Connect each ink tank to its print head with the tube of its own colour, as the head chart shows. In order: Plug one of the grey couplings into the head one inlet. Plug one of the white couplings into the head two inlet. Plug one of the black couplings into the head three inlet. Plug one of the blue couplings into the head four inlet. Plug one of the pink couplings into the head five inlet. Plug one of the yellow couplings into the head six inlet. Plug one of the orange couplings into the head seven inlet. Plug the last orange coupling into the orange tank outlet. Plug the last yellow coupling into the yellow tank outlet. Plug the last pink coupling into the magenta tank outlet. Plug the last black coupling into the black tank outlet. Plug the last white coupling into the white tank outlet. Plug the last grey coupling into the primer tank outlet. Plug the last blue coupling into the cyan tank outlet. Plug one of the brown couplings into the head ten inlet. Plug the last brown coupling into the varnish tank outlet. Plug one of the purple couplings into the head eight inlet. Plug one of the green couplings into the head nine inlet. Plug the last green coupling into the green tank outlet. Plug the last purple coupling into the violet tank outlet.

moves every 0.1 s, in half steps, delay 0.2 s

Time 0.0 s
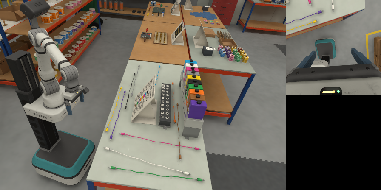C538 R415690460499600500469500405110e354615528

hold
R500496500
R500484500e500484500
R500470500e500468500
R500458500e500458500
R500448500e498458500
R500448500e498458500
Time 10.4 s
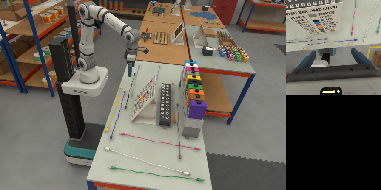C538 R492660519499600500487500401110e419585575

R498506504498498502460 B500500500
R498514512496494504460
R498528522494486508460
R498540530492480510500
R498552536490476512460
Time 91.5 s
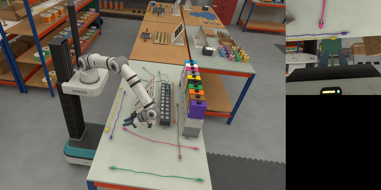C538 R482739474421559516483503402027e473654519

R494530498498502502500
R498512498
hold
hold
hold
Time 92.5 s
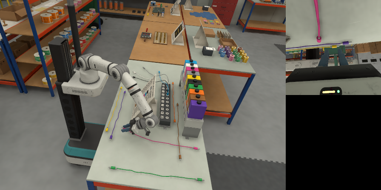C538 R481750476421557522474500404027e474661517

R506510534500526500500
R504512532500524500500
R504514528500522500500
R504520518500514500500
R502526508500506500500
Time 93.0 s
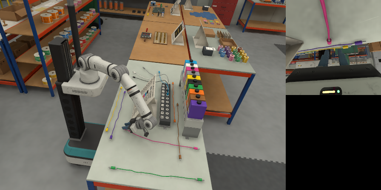C538 R482753485428557538453500412027e473663515

R500528504
R500526500500502500500
R500522500
R500516500
hold
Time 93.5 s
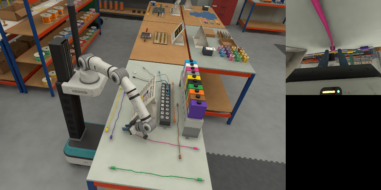C538 R483760486429557541450500413027e473669514

R498502500
hold
hold
R498502500500500500473
hold
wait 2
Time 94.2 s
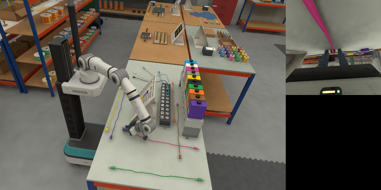C538 R483760486429557541450500413020e474669514

hold
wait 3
R500492498
R498480494
R496456488
R496438484500498500500
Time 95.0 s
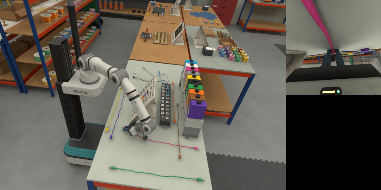C538 R483759485429557541450500413013e473668514

R496426480500496500500
R498422478500492500500
R498422478500484500500
R496426478500476498500
R496432476500470498500
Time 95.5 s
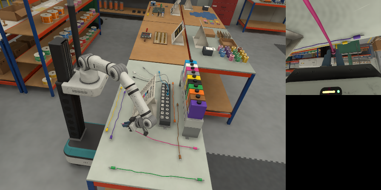C538 R482742480427558537455500411013e471655516

R498434474500466498500
R498434472500464496500
R500434472498464496500
R500434472498466496500
R500434474500466498500
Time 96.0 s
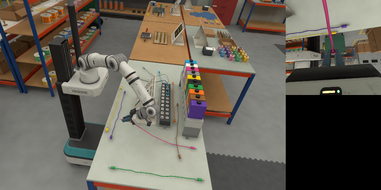C538 R481723473421560514483501402013e469640522

R502434474500466498500
R502434474500466496500
R502434474500466496500
R502434474500466496500
R504432474500466496500
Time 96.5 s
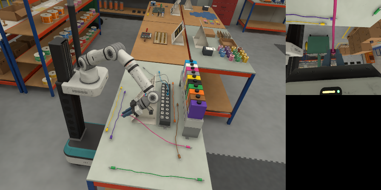C538 R481705466423563489515501401013e465626530

R506430476500466494500
R506428478502466494500
R506428478504466496500
R506428480504466496500
R506426480504466494500
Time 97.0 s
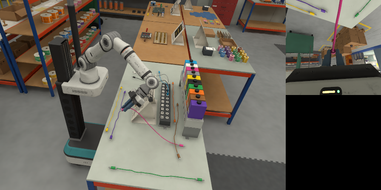C538 R482689460432566468542500409013e458615537

R506424482504466494500
R506424480504466494500
R508426482504468494500
R506430484504470494500
R504436488502476496500
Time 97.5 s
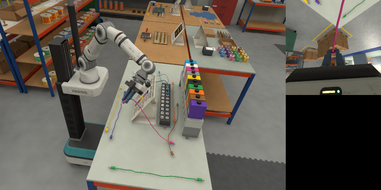C538 R484667454450571450571501430013e447602546

R502442492502480496500
R500450496504486498500
R498452500504488498500
R498452500504490498500
R498450500504490498500
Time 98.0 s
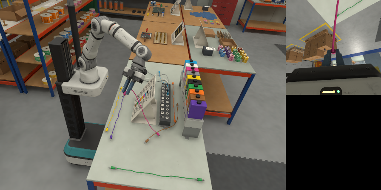C538 R485651452463574444583500445013e441597550

R498452500504490498500
R498454500502490498500
R498452500502490498500
R498452502504490498500
R498454502504490498500
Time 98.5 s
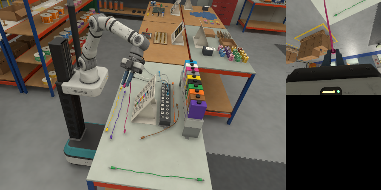C538 R485638452470577443588500453013e437595552

R498454500504490498500
R498456500504492498500
R498462502502494498500
R498472502502494500500
R500482502
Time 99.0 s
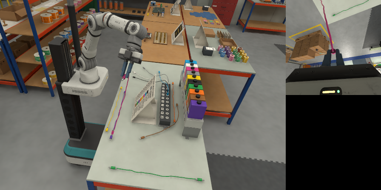C538 R484626452477579444592499461013e436594552

R500492500
hold
hold
hold
hold
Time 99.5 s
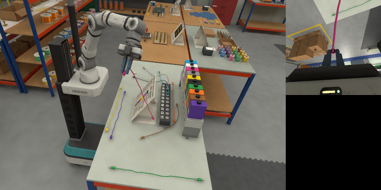C538 R484622452478580444593500463013e436594552

hold
hold
hold
hold
hold
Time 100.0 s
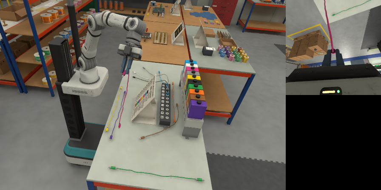C538 R484622452478580444593500463013e436594552

hold
hold
hold
hold
hold
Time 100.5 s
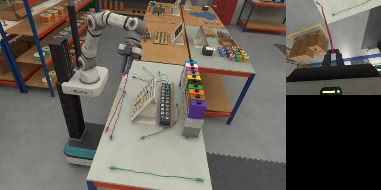C538 R484622452478580444593500463013e436594552

hold
hold
hold
hold
hold
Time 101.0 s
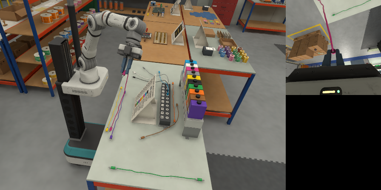C538 R484622452478580444593500463013e436594552

hold
hold
hold
hold
hold
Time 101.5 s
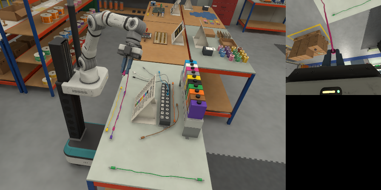C538 R484622452478580444593500463013e436594552

hold
hold
hold
hold
hold
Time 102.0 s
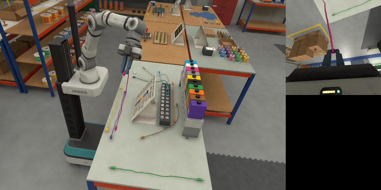C538 R484622452478580444593500463013e436594552

hold
hold
hold
hold
hold
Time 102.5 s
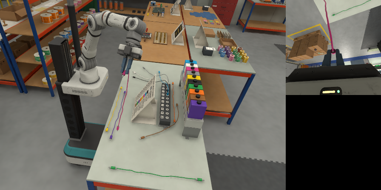C538 R484622452478580444593500463013e436594552

hold
hold
hold
hold
hold
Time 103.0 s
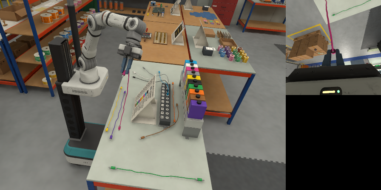C538 R484622452478580444593500463013e436594552

hold
hold
hold
hold
hold
